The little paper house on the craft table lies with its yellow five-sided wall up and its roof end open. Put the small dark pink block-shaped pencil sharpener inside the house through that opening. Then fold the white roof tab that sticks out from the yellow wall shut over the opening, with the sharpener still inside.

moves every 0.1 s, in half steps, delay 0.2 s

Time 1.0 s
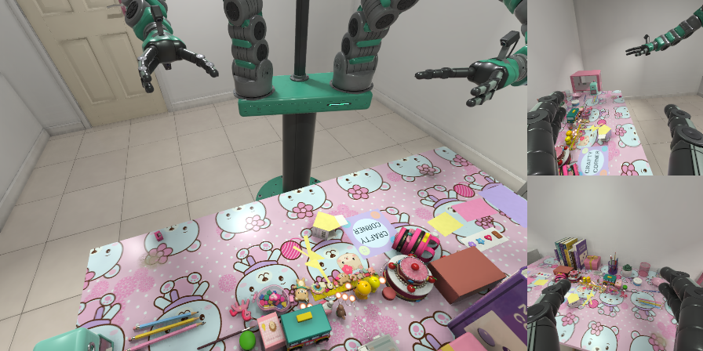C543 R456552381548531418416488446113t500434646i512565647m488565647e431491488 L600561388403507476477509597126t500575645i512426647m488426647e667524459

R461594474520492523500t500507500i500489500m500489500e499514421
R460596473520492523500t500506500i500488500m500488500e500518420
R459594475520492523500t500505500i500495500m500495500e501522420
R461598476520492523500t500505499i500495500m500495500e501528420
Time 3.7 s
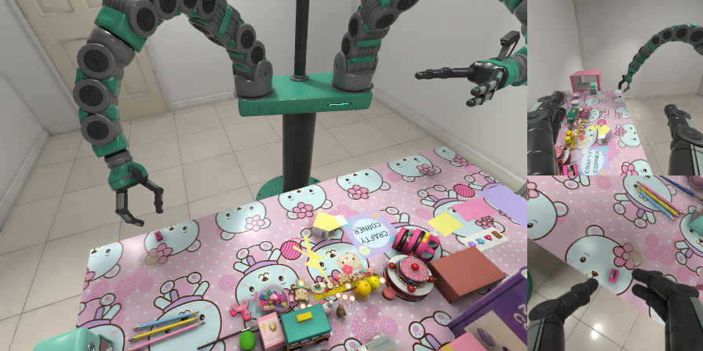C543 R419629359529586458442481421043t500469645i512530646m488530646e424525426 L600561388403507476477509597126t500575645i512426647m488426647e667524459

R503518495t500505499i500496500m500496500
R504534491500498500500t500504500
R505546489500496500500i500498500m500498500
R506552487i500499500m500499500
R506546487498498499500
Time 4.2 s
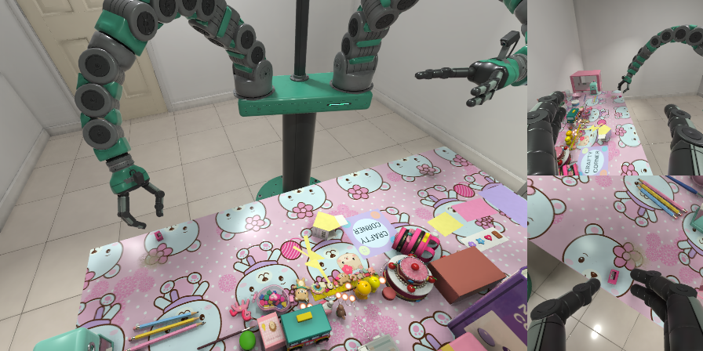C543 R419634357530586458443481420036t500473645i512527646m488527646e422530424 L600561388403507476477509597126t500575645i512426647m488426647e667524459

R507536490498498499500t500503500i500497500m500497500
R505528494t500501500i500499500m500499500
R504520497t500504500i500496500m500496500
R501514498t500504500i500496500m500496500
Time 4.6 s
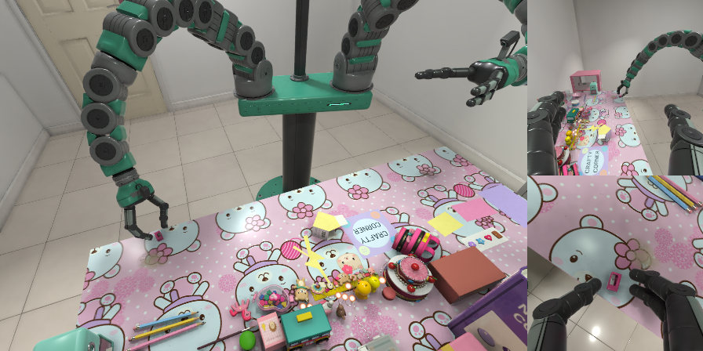C543 R421643355531586459445481419033t500475645i512525646m488525646e421537421 L600561388403507476477509597126t500575645i512426647m488426647e667524459

hold
Rt500501500i500499500m500499500
Rt500504499i500497499m500497499
Rt500507498i500494499m500494499
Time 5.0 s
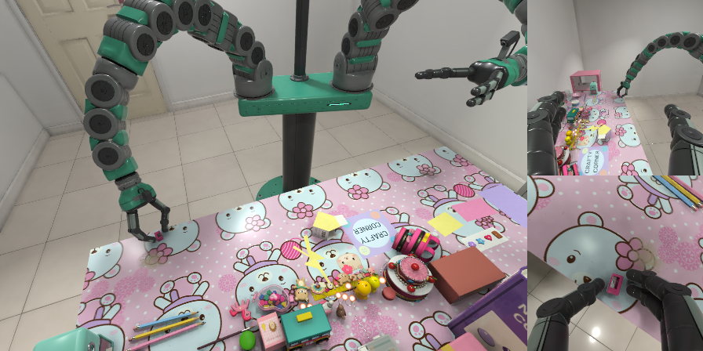C543 R421644355531586459445481419025t500479645i512522646m488522646e421538421 L600561388403507476477509597126t500575645i512426647m488426647e667524459

Rt500508498
Rt500506499i500495499m500495499
Rt500505499i500496499m500496499
Rt500501501i500498500m500498500
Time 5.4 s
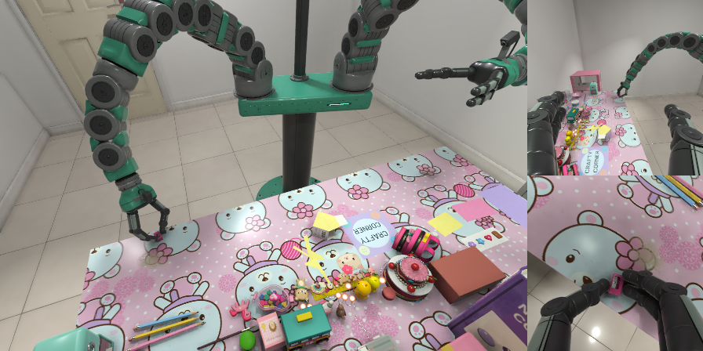C543 R421645355531586459445481419014t500486643i512516645m488517645e421538421 L600561388403507476477509597126t500575645i512426647m488426647e667524459

Rt500498502i500501501m500499501
Rt500498501i500501501
Rt500501500i500499500m500498500
hold
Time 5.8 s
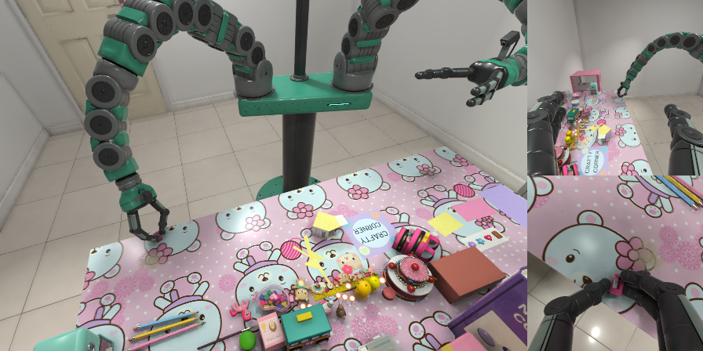C543 R421645355531586458445481419012t500486644i512515646m488516646e421538421 L600561388403507476477509597126t500575645i512426647m488426647e667524459

Rt500503499i500497499m500497499 Lt500499500i500501500m500501500
R503492499t500504498i500497499m500496498 L500500500501498498500t500496501i500504501m500504501
R506478501500502500500t500505498i500497499m500495498 L500500500503496495500t500498500i500502500m500502500
R514454503500508500500i500497499 L500498500504494488500t500496501i500503501m500503501
R525436503500516500500t500502500i500499500m500497500 L500496500503494484500t500487504i500510503m500510503
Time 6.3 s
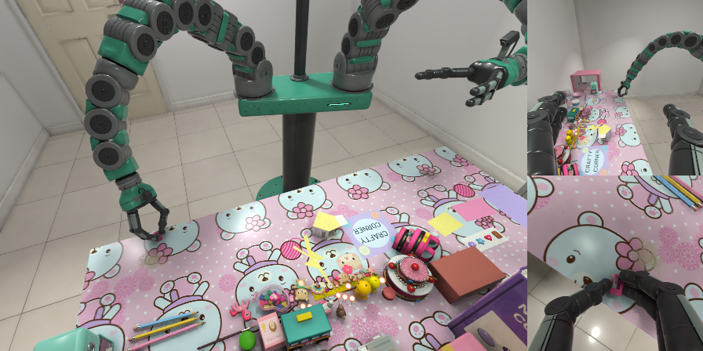C543 R421643355531586458444481419009t500488643i512513645m488515645e422536421 L600561388404509475476508597126t500572646i512429647m488429647e667523459

R542426505502524501500m500496499 L502498501504492482500t500497500i500504500m500504500
R559430511502530501500t500503499i500498500m500495499e595424520 L501500503506490483500t500499499i500502499m500502499
R581446513502532501500t500505498m500494498 L498498504506490483500t500503497i500499498m500499498
R594470517503532499500 L497498501505490480500t500499499i500501499m500501499
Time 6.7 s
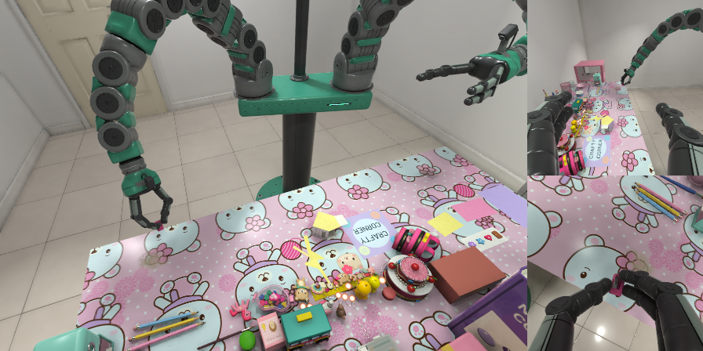C543 R427631356525586455434480427009t500488644i512513645m488515646e429527424 L601561388406519471472508596114t500566648i512435648m488435648e665517462

R604486516503530499500t500506498i500497499m500493498 L499496502505490480500t500497499i500503499m500503499
R607498517502530501500 L500498500505490480500t500496500i500504500m500504500
R612500517502530501500 L500498500507490481500t500496500i500504500m500504500
R610500516502528501500i500497499m500492498e593482510 L497498501507490481500t500494500i500505500m500505500
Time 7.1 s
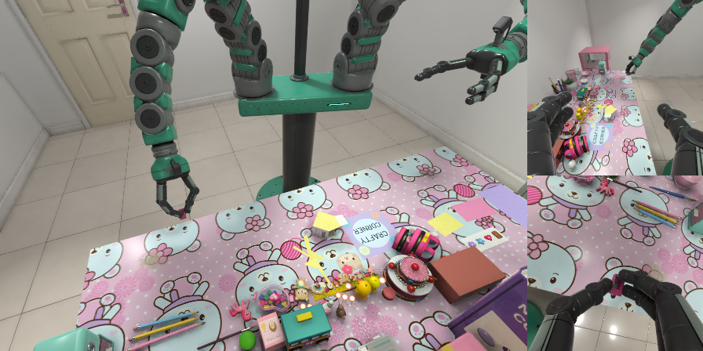C543 R449625360513585449418480446007t500489643i512512645m488515646e454514429 L600561388413534465466509594110t500564646i512437647m488437647e660506468

R598502517502526501500t500506498e578488509 L499498502504490482500t500492500
R586500516502524501500e550492511 L499498502503492486500t500498500i500504500m500504500
R585504517502522501500e537500511 L499498502504492487500t500497500i500505500m500505500
R597504516502524501500e546506507 L498498499505492485500t500495500
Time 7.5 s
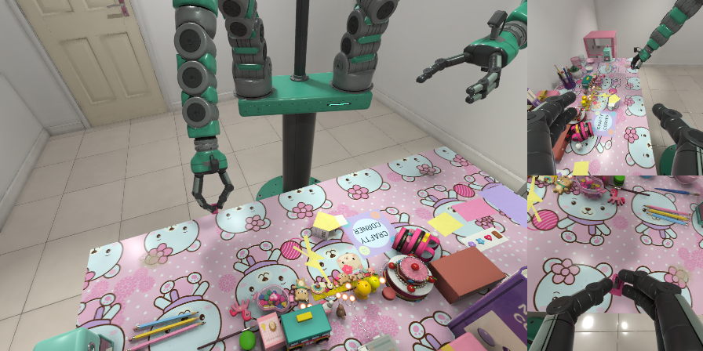C543 R469625363504585448410481462007t500489644i512512645m488515646e466511432 L600561388420545461461509592099t500557646i512442647m488442647e655499471

R606502516502528501500 L498498499506490483500i500505500m500505500
R611504519502530501500 L500498500505490480500t500493500i500505500m500505500
R611504519501530503500 L499498502505490480500t500492500i500505500m500505500
R611502519501530503500 L497498501505490480500i500505500m500505500
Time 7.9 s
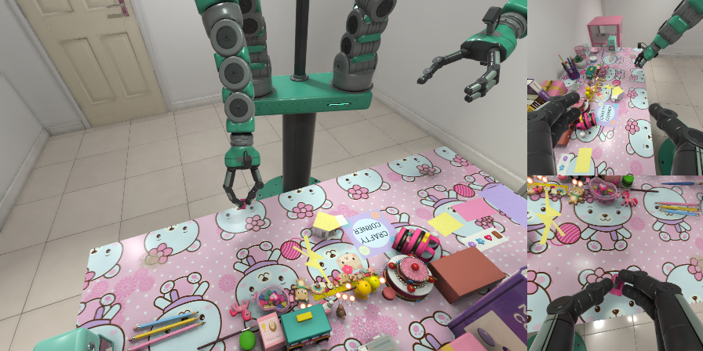C543 R486625366496586449405481476007t500489644i512512646m488515646e473512433 L600561388427554459457510590090t500553646i512447647m488447647e650493472

R611500519499530502500 L497498501507490481500t500494500i500505500m500505500
R610500516500530500500 L497498501507492481500t500495500i500505500m500505500
R612502517500530500500 L497498501506492483500t500494500i500508500m500508500
R612502517500530500500m500491497 L497498501504490482500i500505500m500505500
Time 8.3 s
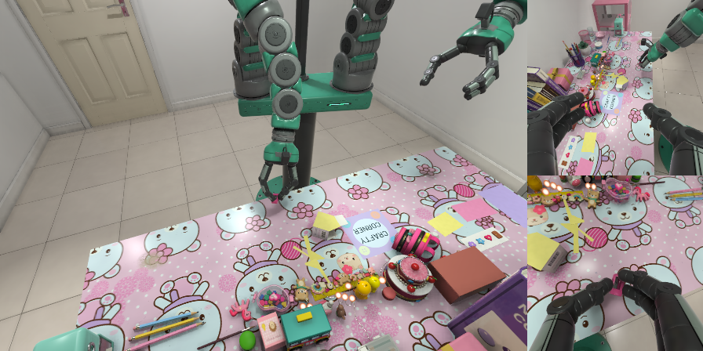C543 R509626370485586451402481497007t500489644i512512645m488515646e491514432 L600561388438566457452513587076t500545646i512452647m488452647e640485473

R609504518499530502500 L497498501504490482500t500494500i500505500m500505500
R606506516499530502500 L498498499505490480500i500505500m500505500
R599514516499524502500 L498500499507490481500t500495500i500505500m500505500
R583530512497518501500 L498500499507490481500t500495500i500505500m500505500
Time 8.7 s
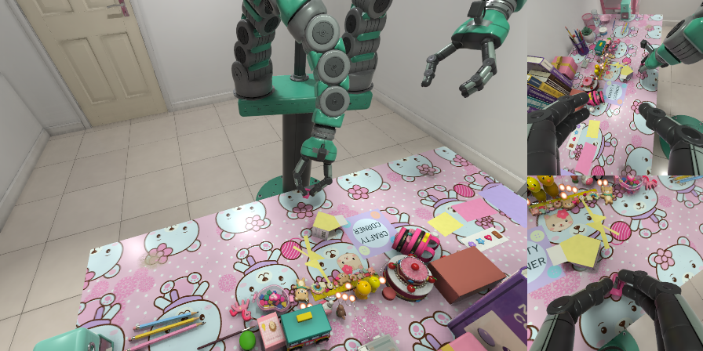C543 R531626374475586456403481517007t500489644i512512645m488515646e513517431 L600561388450574456449516584063t500539646i512459647m488459647e629479474

R564548510497512501500 L498500499506490483500t500495500i500505500m500505500
R542562505 L498498499503492486500t500496500i500505500m500505500
R527564504 L497498501504494488500i500505500m500505500
R514556503 Lt500495499i500503500m500503500
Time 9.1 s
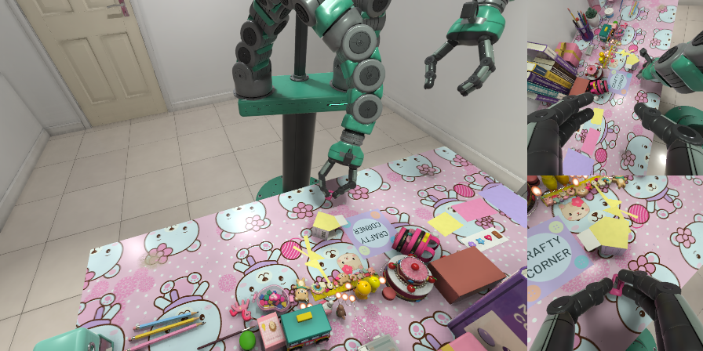C543 R546633376470586459406481529007t500489644i512512645m488515646e534524431 L600561388463582456445519581052t500533646i512465647m488465647e616475474

R508540502 Lt500491498i500506499m500506499
R504522502i500498500 Lt500500499i500502500m500502500
R500512500t500504499i500500501m500493498 Lt500503500
Lt500505501
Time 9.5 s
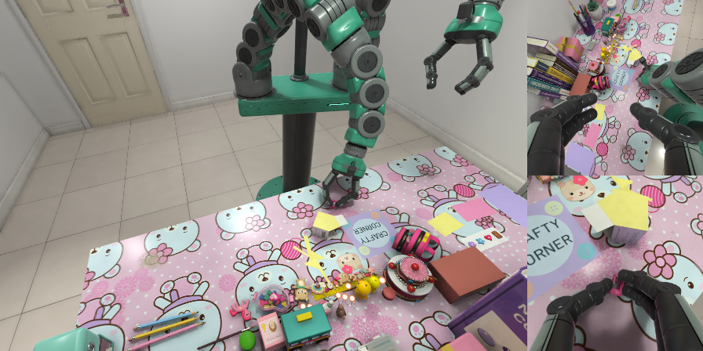C543 R549644377469586459406481529007t500489644i512512645m488515646e541533430 L600561388467584456444520580040t500527645i512470646m488470646e611474474

hold
Rt500506497i500499499m500492497
Rt500507497m500491497
Rt500505498i500499500m500494498
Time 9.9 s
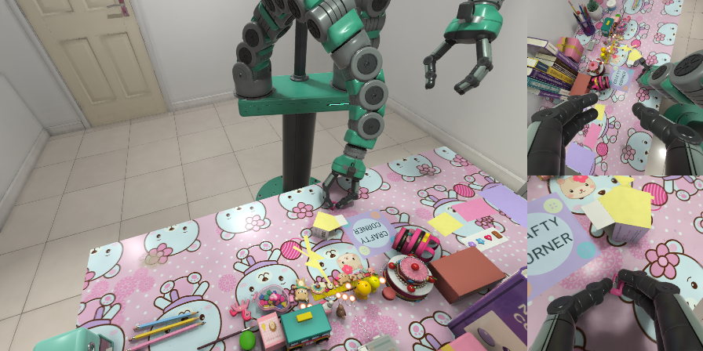C543 R549644377470586458406481529007t500488644i512512646m488515647e542533430 L600561388467584456444520580045t500531645i512470647m488470647e611474474

Rt500501500i500499500m500499500
Rt500499500i500501500m500501500
Rt500498500i500502500m500502500
Rt500498500i500503500m500502500
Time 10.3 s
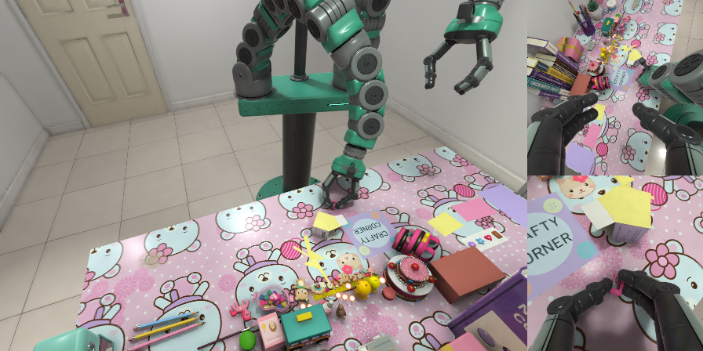C543 R549644377470586459406481529008t500488644i512512646m488515647e541533430 L600561388467584456444520580045t500531646i512470647m488470647e611474474

R500502500t500497500i500504500m500503500
Rt500492501i500509501m500507500
Rt500489501i500510501m500508500
Rt500488501i500507500m500505500
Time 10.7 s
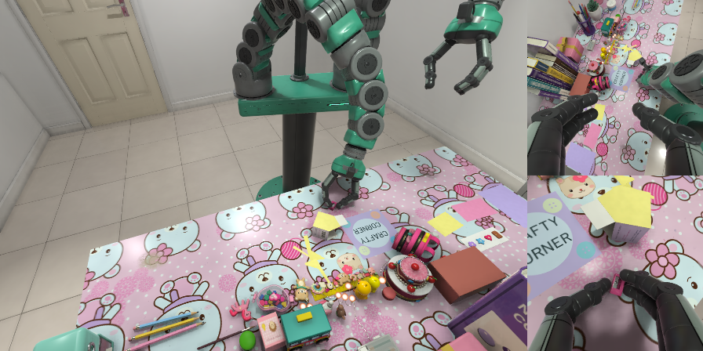C543 R549645377470586459406481529015t500485644i512516646m488519647e541534430 L600561388467584456444520580045t500531646i512470647m488470647e611474474

Rt500488501i500503500m500501500
R500500500t500490502m500498500
R500492500t500491502
R498478499500498500500t500489502i500502500m500502500 L500502500
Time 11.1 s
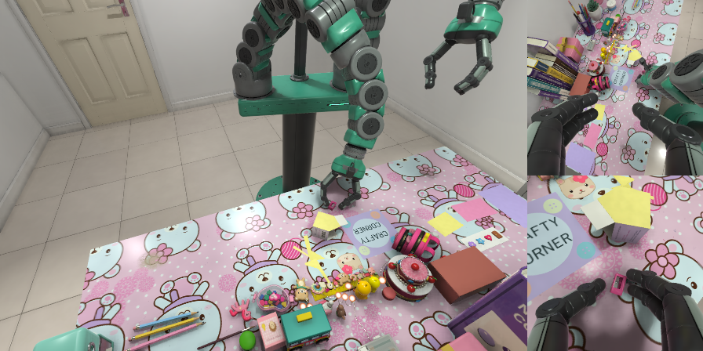C543 R549644377470586458406481529028t500478644i512523646m488524647e541533430 L600561388467584456444520580045t500531646i512470647m488470647e611474474

R493458496500492500500t500495501 L498504499
R486440493501484498500t500498500i500506500m500506500 L492512498
R478428489504476497500i500507500m500506500 L479530497
R473430487504468496500m500506500 L466552497
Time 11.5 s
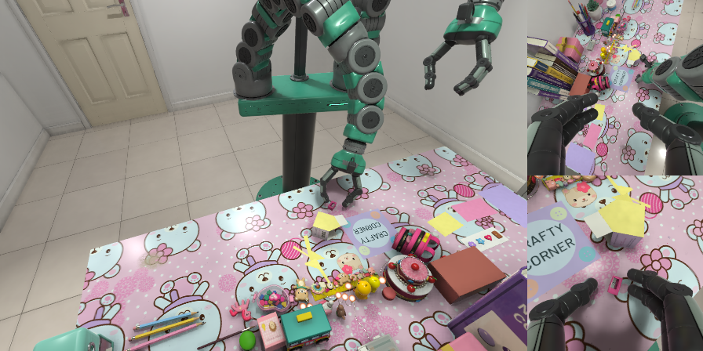C543 R548636376473586457405481523039t500468646i512525646m488525647e536527431 L599562388467584456444520580045t500531646i512470647m488470647e611474473

R470440485503464495500t500497500i500506500m500507500e413446508 L454572493
R469460487503462495500m500504500 L445584493
R471480486504462496500t500495500i500505500m500505500 L443592494
R470490483504462496500t500497500i500503500m500503500 L443594494
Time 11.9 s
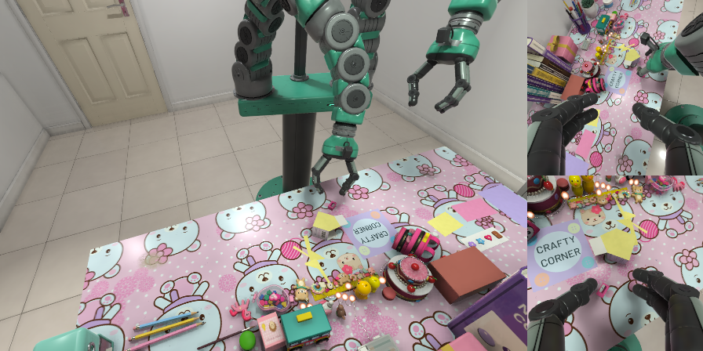C543 R542625374486587453401484499048t500467646i512532646m488532647e519517433 L591575387467584457444520581045t500531646i512470647m488470647e609480468

R471498486504462493500t500496500i500505500m500505500 L441594493
R470502488504462493500m500503500 L441594493499500497500
R472504489504462493500t500496500i500504500m500504500 L442592491
R471504486504462496500i500503500m500503500 L444594492
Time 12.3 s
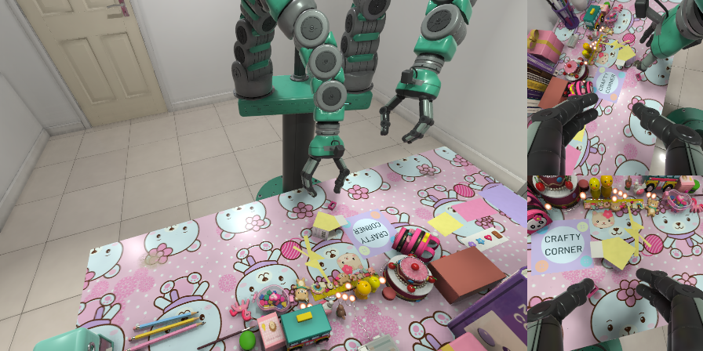C543 R537624371502589454405488473057t500462646i512537646m488537647e503515431 L579594385467584457444520581045t500531646i512470647m488470647e607490458

R471502486503462495500t500496500i500504500m500504500 L441596493
R472500484504462493500 L441590493
R471500486503462495500t500496500i500504500m500504500 L439586492
R471502486503462495500e421538501 L437578491
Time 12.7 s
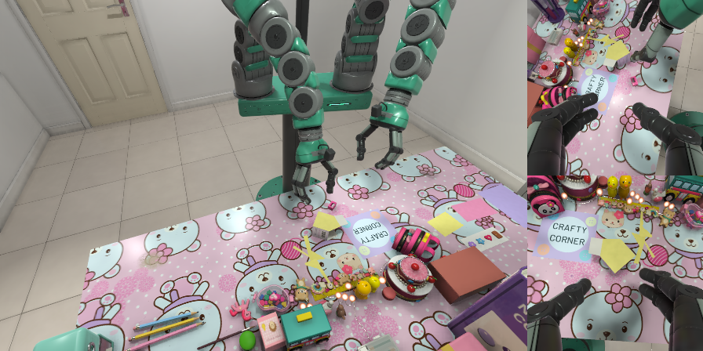C543 R532624368516589458415492448064t500459646i512541646m488540647e486520430 L567614384467584457445520581045t500531646i512470647m488470647e606503446

R471500486503462495500t500496500i500504500m500504500e434538503 L437562491
R474500485503460495500e445536502 L444546490
R474502485502460496500t500496500i500504500m500504500e463526498 L461528494
R473504487502462496500t500497500e478514489 L478514496
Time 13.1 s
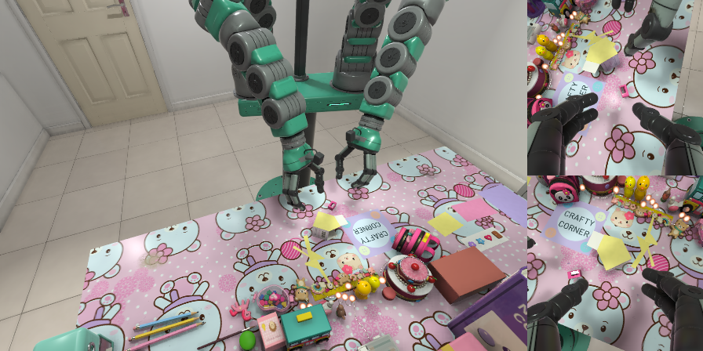C543 R527624366529590466429496430071t500455646i512544646m488544647e474526430 L556626382467584457445520581045t500531646i512470647m488470647e602513438

R474502485500464496500t500497500i500503500m500503500e488504483 L489506499
R479500488500468496500t500497500i500503500m500503500e496502480
R485500490501476498500e503502484
R492500494500484500500e506500487
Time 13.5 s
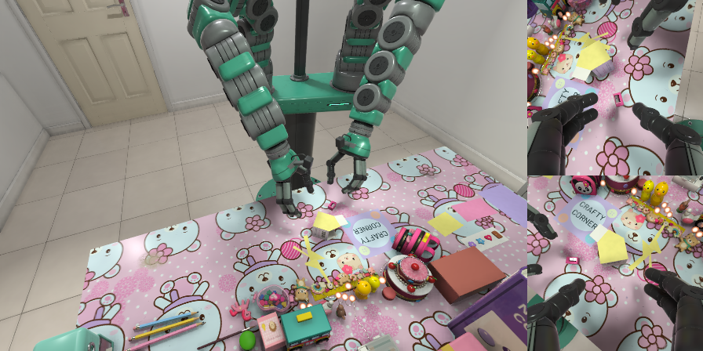C543 R522625363540588476450500414078t500452646i512547646m488547647e468530428 L551629381468584456444521581045t500531646i512470647m488470647e598517435

hold
hold
hold
hold
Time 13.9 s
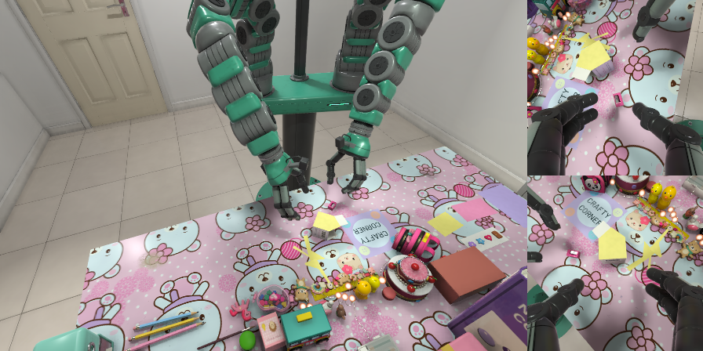C543 R520625362543588480458500409081t500450646i512549646m488549647e469530426 L551629381468584456444521581045t500531646i512470647m488470647e598517435

L499508497t500499500i500501500m500501500
L496518494t500495499i500504499m500504499
L491534491t500498500i500502500m500502500
L487546489t500498500
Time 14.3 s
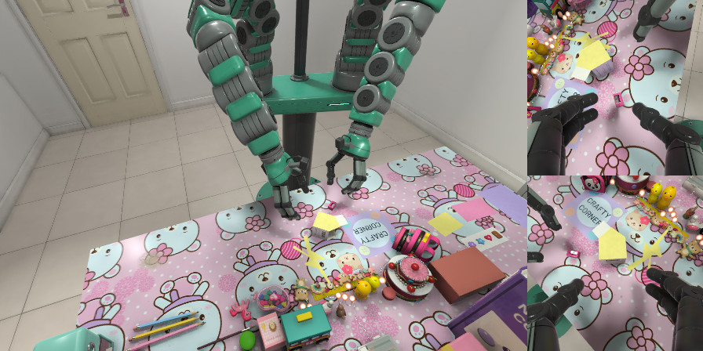C543 R520625362543588480458500409081t500450646i512549646m488549647e469530426 L551631381467584456444521581043t500530645i512471647m488471647e598519434

L487550489t500496499i500503499m500503499
L489544490500502500500t500495500i500505500m500505500
L490536493
L493530496t500496501i500504501m500504501
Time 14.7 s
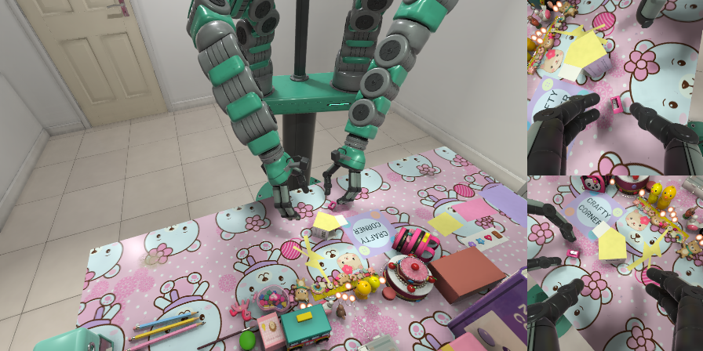C543 R520625362543588480458500409081t500450646i512549646m488549647e469530426 L549639379467584457445520581037t500527645i512473646m488473646e598526430

L497520496t500497500i500504500m500504500
L497510496i500502500m500502500
L499506497t500495499i500505499m500505499
L498506499t500492498i500506498m500506498
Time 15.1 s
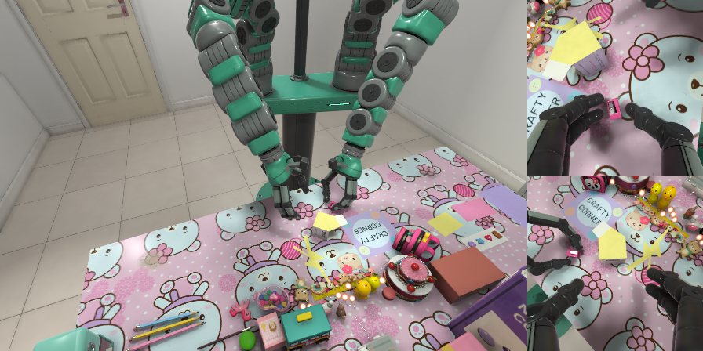C543 R520625362543588480458500409081t500450646i512549646m488549647e469530426 L547644378467584457445520581027t500522645i512478647m488478647e598532427

Lt500492498i500507498m500507498
Lt500494498i500506498m500506498
Lt500496499i500504499
Li500503500m500504500
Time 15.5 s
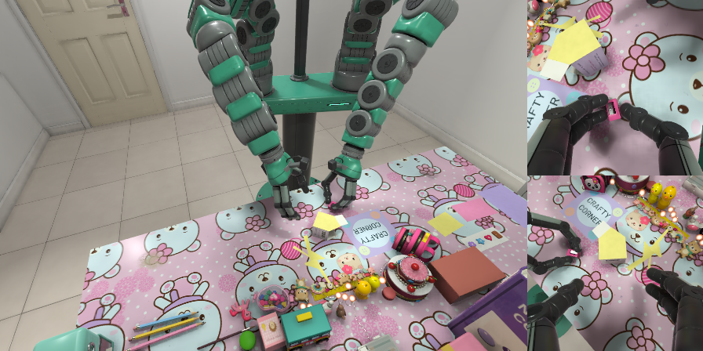C543 R520625362543588480458500409081t500450646i512549646m488549647e469530426 L547645378467584457445520581012t500513643i512485645m488484645e598533427

Lt500497500m500505500
Lt500498500m500504499
Lm500505499
Lt500497499
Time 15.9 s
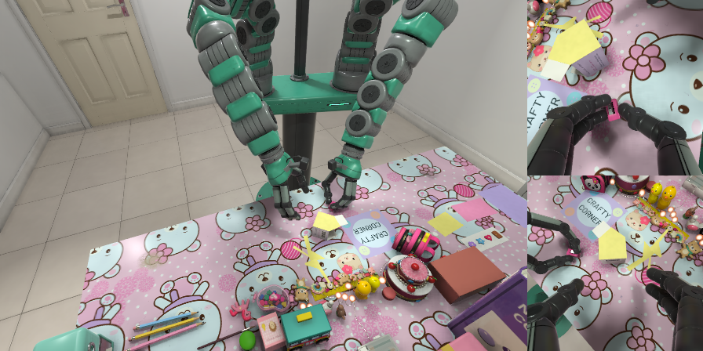C543 R520625362543588480458500409081t500450646i512549646m488549647e469530426 L547645378467584457445520581009t500512643i512487645m488484645e598533427

Lt500495499i500503500m500506499
L500500500
L501490498i500503499m500507498
L502478496500502500500t500495498i500504499m500508498
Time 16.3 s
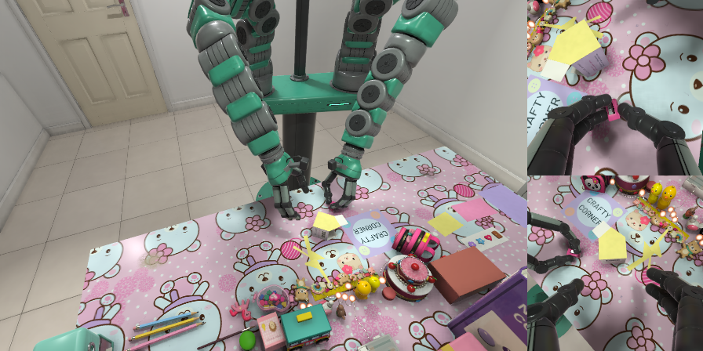C543 R520625362543588480458500409081t500450646i512549646m488549647e469530426 L547644378467584457445520581008t500511643i512488645m488485646e598533427

R503500499e504492493 L506454487501508498500t500497500i500501500m500506499
R505502498e507490490 L513436478500516496500
R508502497e510492489 L524424465501524494500t500497499m500506498
R511500496e511492492 L528426456501532494500t500495498i500502499
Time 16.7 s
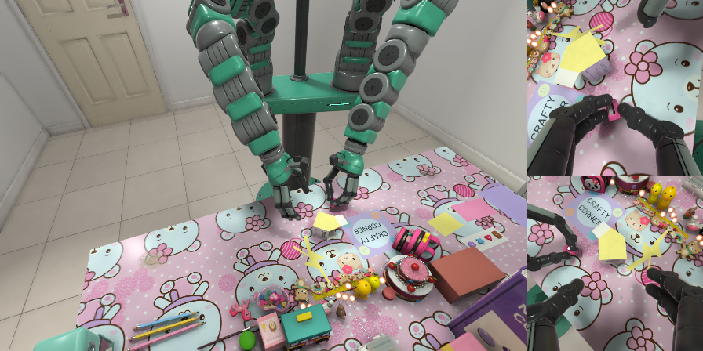C543 R520625362543588480458500409081t500450646i512549646m488549647e469530425 L548638376466584458449521583008t500512644i512488645m488485646e597528428

R511500496e511492492 L530440452501536494500t500494497i500503499m500507497
R511502496e511496492 L531456451502538492500
R509502495e510498494 L531472455502538492500t500493497i500504499m500509497
R511502496 L529480454501538494500t500495498i500502499m500508498
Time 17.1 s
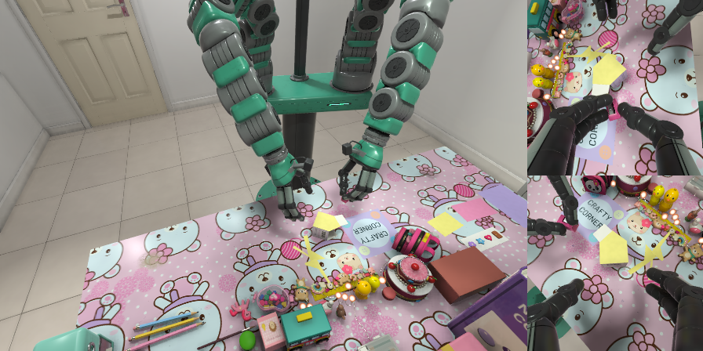C543 R523625361543588480458500409081t500450646i512549646m488549647e472528423 L554623367462587468473522594007t500511644i512489645m488485646e594514426

R510504498 L529482454501536494500m500507498
R510504498 L529482454502536492500t500496499i500501500
R511502496 L529482454502538492500
R511502496 L528484456501538494500t500495498i500502499
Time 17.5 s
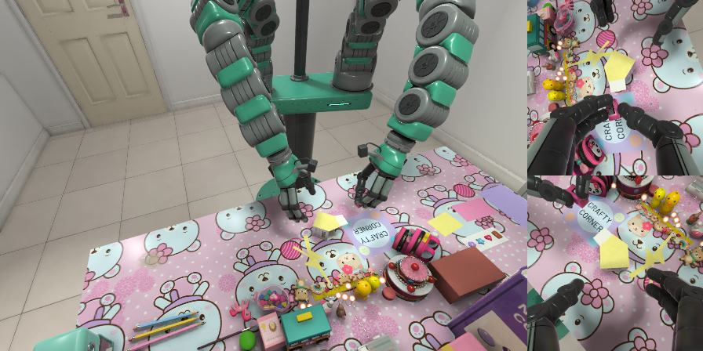C543 R525625361543588480458500409081t500450646i512549646m488549647e473528422 L560620359460589478496522597007t500511644i512489645m488485646e596514420

R510502498 L528482458499536493500
R507502499 L526486461501532494500m500508497
R505500498 L520488469501524494500i500501499
L514494480500516496500i500502499
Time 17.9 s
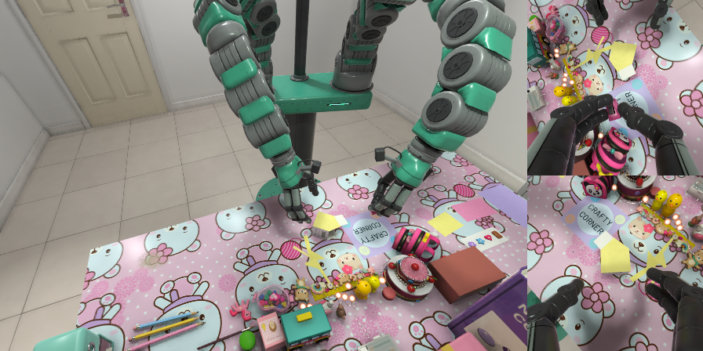C543 R527626361543588480458500409081t500450646i512549646m488549647e475528422 L566616349461592491526520594007t500511644i512489645m488485646e597519409

L504498491t500493497m500509497
L502498496t500496499i500501500m500507498
hold
hold
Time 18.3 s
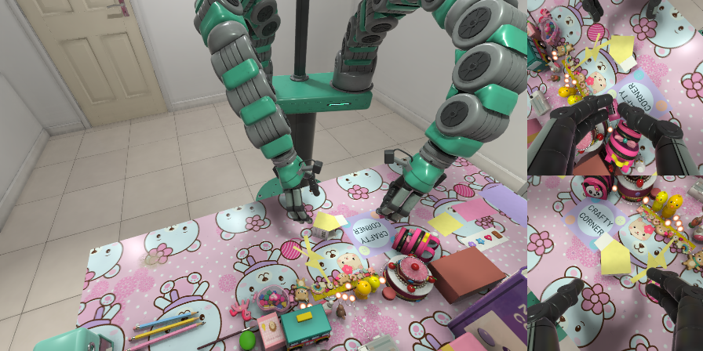C543 R527626360543588480458500409081t500450646i512549646m488549647e476528421 L568615346463593494533519592007t500511644i512489645m488485646e597521406

R504508497t500501500i500499500m500499500
R507518495500498500500t500504500i500497500m500497500
R515530492m500498500
R521540488t500505500i500497500m500497500
